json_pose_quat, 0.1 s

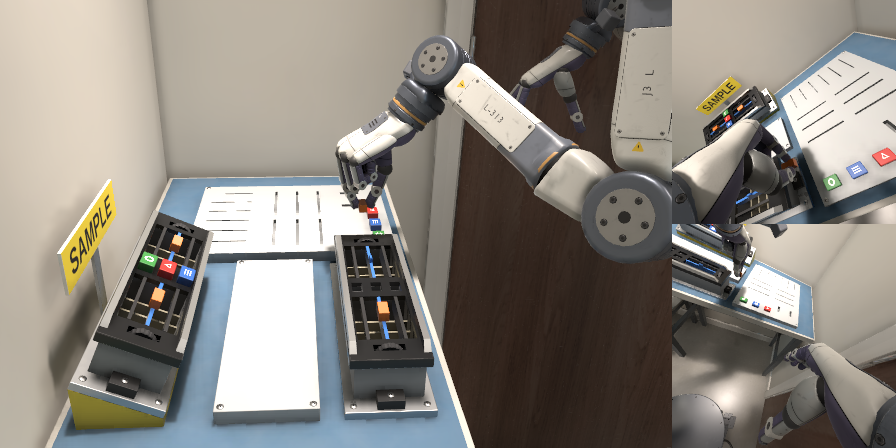R 333 44 138, -21 3 -98, 71 69 -13, 96, tips 15 -12 123, 21 106 124, 4 106 125, -13 107 122, -28 104 102. L 349 418 87, 0 0 -100, -46 -89 0, 1, tips 15 -35 124, 16 -56 126, 7 -45 62, -10 -43 55, -22 -42 51. Base. Camera -352 943 470, 74 -51 -44, -56 -83 1
{"right": {"position": [0.333, 0.044, 0.138], "rotation": [0.100, -0.393, -0.914, 0.029], "gripper": 0.096, "thumb": [0.015, -0.012, 0.123], "index": [0.021, 0.106, 0.124], "middle": [0.004, 0.106, 0.125], "ring": [-0.013, 0.107, 0.122], "little": [-0.028, 0.104, 0.102]}, "left": {"position": [0.349, 0.418, 0.087], "rotation": [0.001, -0.971, 0.239, -0.001], "gripper": 0.001, "thumb": [0.015, -0.035, 0.124], "index": [0.016, -0.056, 0.126], "middle": [0.007, -0.045, 0.062], "ring": [-0.010, -0.043, 0.055], "little": [-0.022, -0.042, 0.051]}, "base": [0.000, 0.000, 0.000]}

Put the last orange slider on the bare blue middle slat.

{"right": {"position": [0.332, 0.044, 0.138]}, "left": {"position": [0.328, 0.430, 0.088], "rotation": [0.001, -0.970, 0.243, -0.001], "gripper": 0.000, "thumb": [0.017, -0.047, 0.120], "index": [0.018, -0.043, 0.120], "ring": [-0.010, -0.044, 0.055], "little": [-0.021, -0.042, 0.051]}}
